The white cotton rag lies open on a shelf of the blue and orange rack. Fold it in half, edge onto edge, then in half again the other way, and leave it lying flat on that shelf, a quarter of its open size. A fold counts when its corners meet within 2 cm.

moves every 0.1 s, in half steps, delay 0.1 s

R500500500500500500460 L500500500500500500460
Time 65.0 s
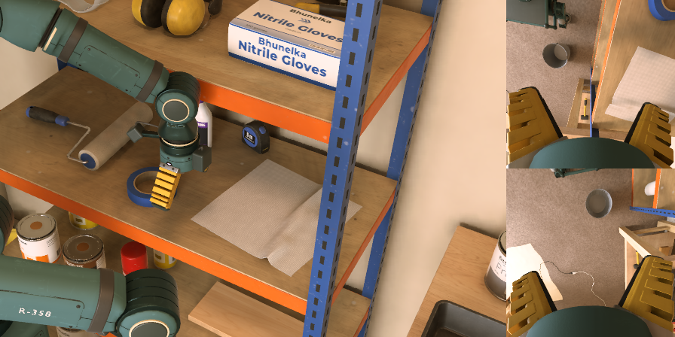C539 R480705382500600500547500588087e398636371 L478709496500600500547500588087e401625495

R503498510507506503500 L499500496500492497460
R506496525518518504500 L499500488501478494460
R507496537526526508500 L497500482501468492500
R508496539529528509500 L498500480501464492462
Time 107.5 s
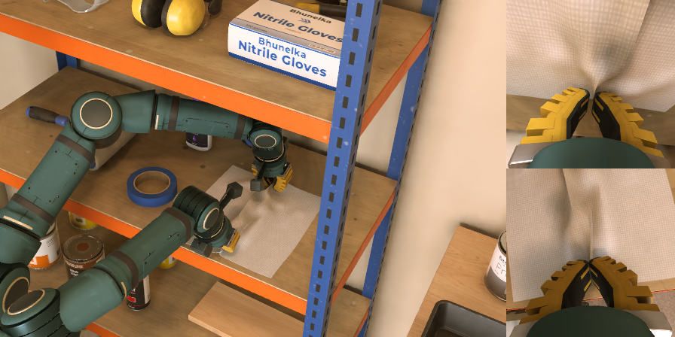C539 R497756510525585546588500452000e430719423 L524756560514595526412500548006e433702536

R500496500 L500498500
R500492500 L500492500502500499500
L500492500
R500496500 L500494500
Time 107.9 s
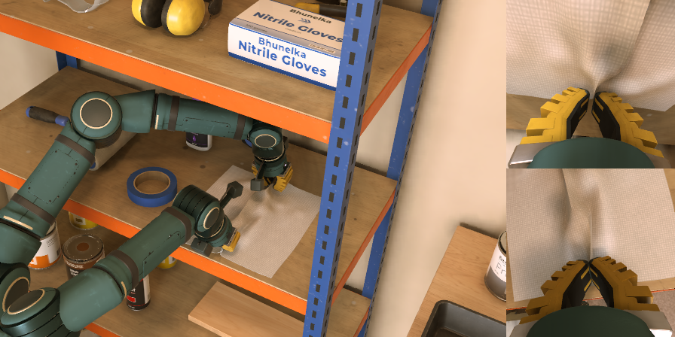C539 R497755510525585546588500452000e430719423 L524756560515595527412500548007e433702536

L500500500
R500504500 L500506500
R500512500 L500512500
R500518500 L500516500
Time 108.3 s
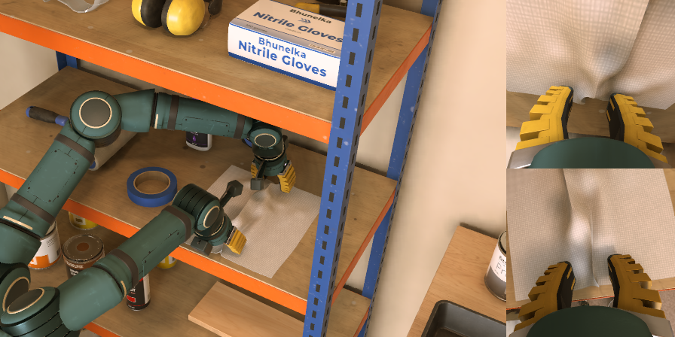C539 R497755510525585546588500452042e430719423 L524756559515595527412500548042e433702536

R500516500 L500516500
R500512500 L500512500
L500506500
R500504500 L500502500500500500497
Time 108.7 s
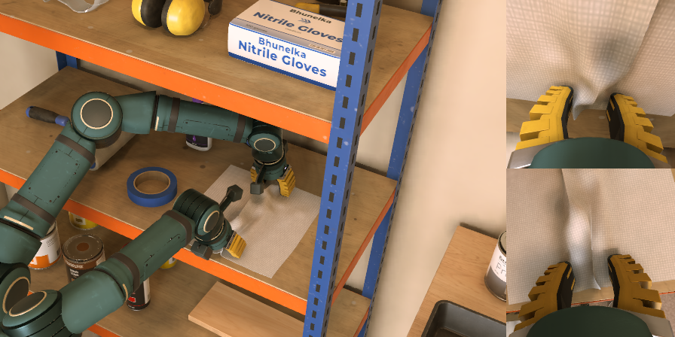C539 R497758510525585547588500452042e431720423 L524758560515595527412500548042e433702536

R500504500500500500500
hold
hold
hold
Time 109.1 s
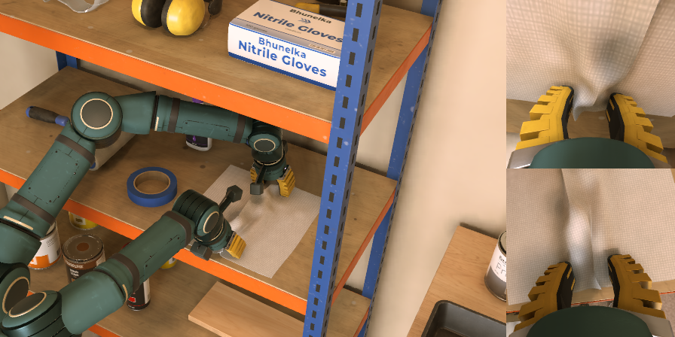C539 R497758510525585547588500452042e431720422 L524758560515595527412500548042e433702536

hold
R500506500500500500490 L500504500500500500490
R500506500500500500490 L500506500500500500490
R500506500500500500490 L500506500500500500490
R499504498 L499504498500500500490
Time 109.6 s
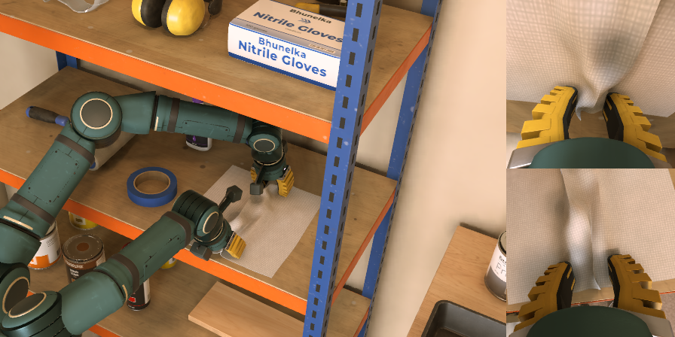C539 R497758510526584547588500452042e431720422 L524758559515595527412500548034e433702536

R499504496 L499504498500500500490
R499504496498500501490 L500504497500500500490
R499504496498500501490 L499502498500500500490
R499504498500500500490 L498502497500500500490
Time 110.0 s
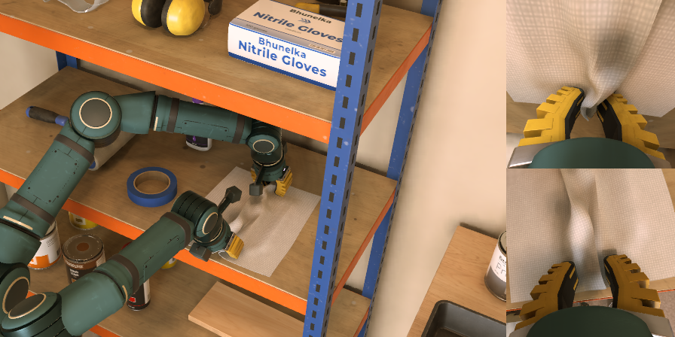C539 R497758510526585547588500452034e431719421 L523759559515595527412500548019e433702536

R499504498500500500500 L499502498500500500493
L500502500500500500494
R502502499498500501490 L501500502
R502498499500500500490 L500496500
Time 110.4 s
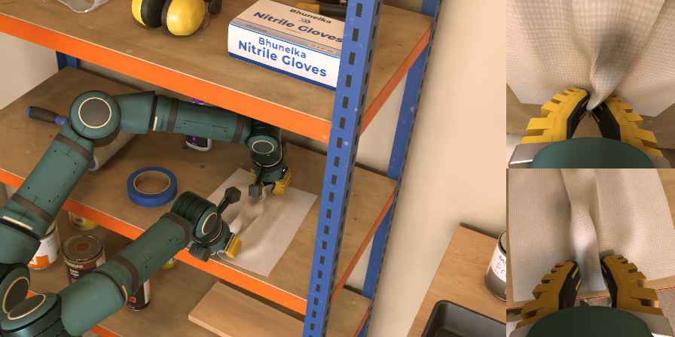C539 R496758509526585547588500452027e431719420 L523759558515595527412500548005e432701536

R500494500500500500490 L500492500
R500488500500500500490 L500488500
R498484501500500500494 L500484500e498502501
R500484500500500500494 L500484500
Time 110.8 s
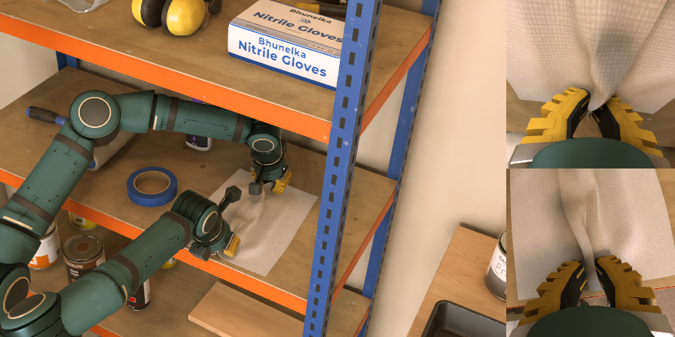C539 R497757509525585547588500452012e431718421 L523757559515595527412500548004e432701536

R500484500 L500484500
R500482500 L500482500
R500486500 L502486499
hold
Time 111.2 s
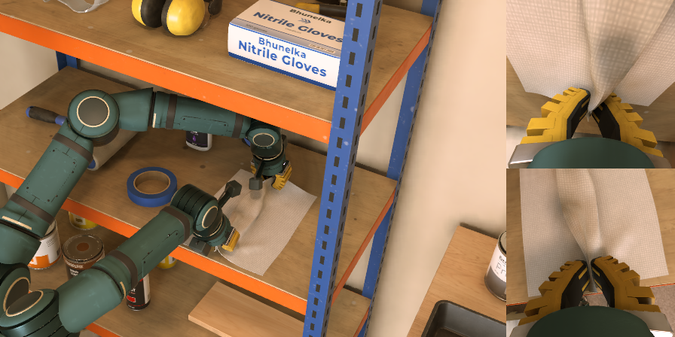C539 R497753509526585547588500452004e430717421 L523753559515595527412500548004e432700535

hold
hold
hold
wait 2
R500484500495500496500 L500486500498500494500
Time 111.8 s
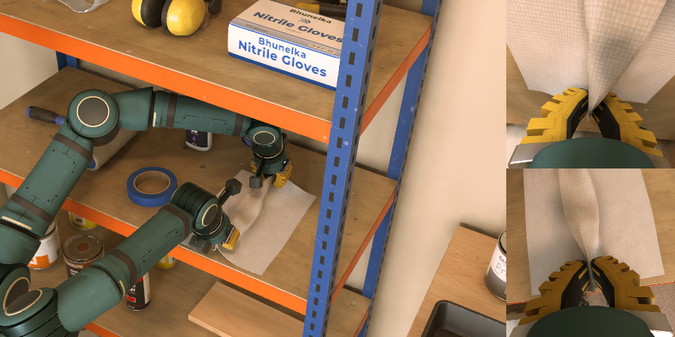C539 R497753509525585547588500452004e430717422 L523753558515595527412500548004e432700535

R501468502490500490500 L500468500498498487500
R501448502481500481500 L500450497497498475500
R503442498475502476500 L504442495494498465500
R506440498472502471500 L504440495493498460500e444468504
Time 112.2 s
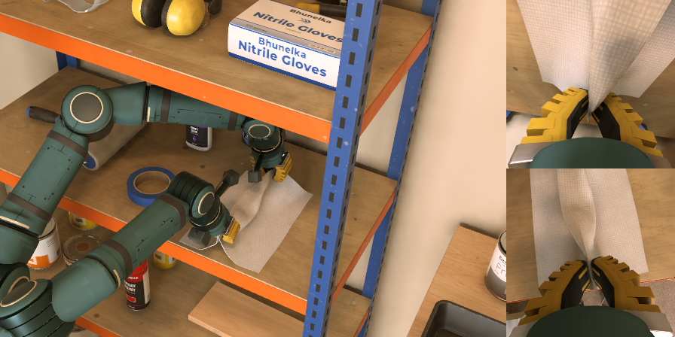C539 R497745509533586539587488453004e426713427 L524746558526593526413512547004e425694535

R505444496472504471500 L504446495491498460500
R505452496473504473500 L505454494490498463500
R503462498474504472500 L504464495491498464500
R502478499480502472495 L502478499489498468500
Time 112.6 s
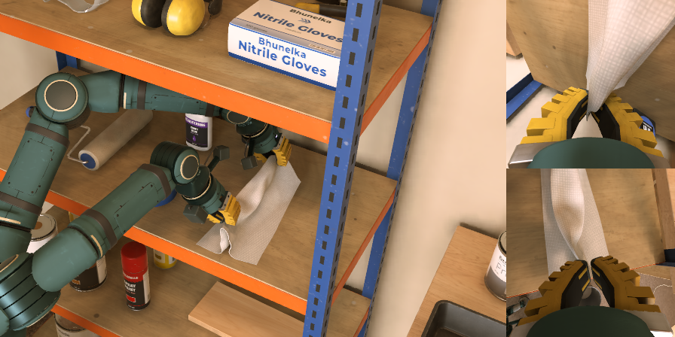C539 R498735508550584521581462456004e419709435 L524735557550584521419538544004e415690535

R500502500501500502500 L500502500501500502500
hold
hold
R498498501 L497500502
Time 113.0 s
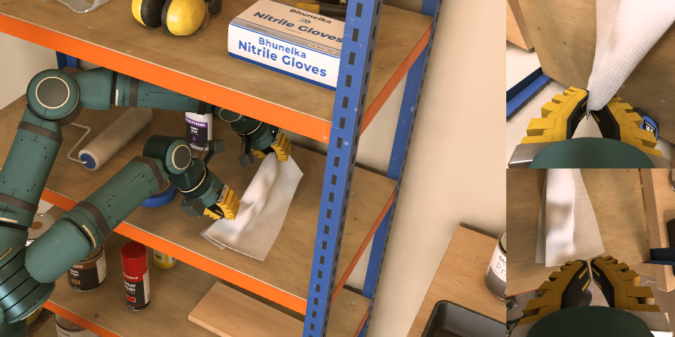C539 R499734508552583519581460456000e420710435 L525735557552583521419540544004e415689535

hold
L502500499
R503502498
hold
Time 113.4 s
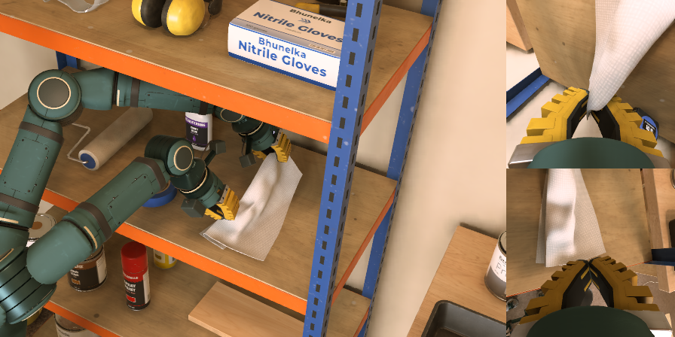C539 R498734509552583520581460456000e419710435 L525735557552583521419540544004e415689535

hold
hold
hold
hold
